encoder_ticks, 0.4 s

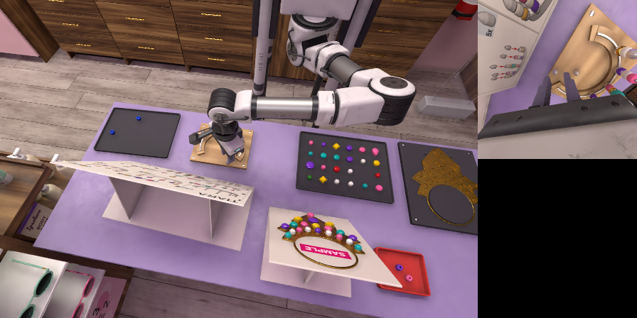R joints -34 106 86 120 74 85 -40, 603 -191 57, 0 0 -100, -72 -70 1, 25. Torso joints 597. Base. Camera 975 -77 714, -48 -10 -87, -19 98 -1
1657,3258,3025,3417,2886,3016,1593,25,597,0,0,2048

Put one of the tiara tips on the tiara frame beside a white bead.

1658,3262,3035,3419,2888,3006,1535,25,597,0,0,2048
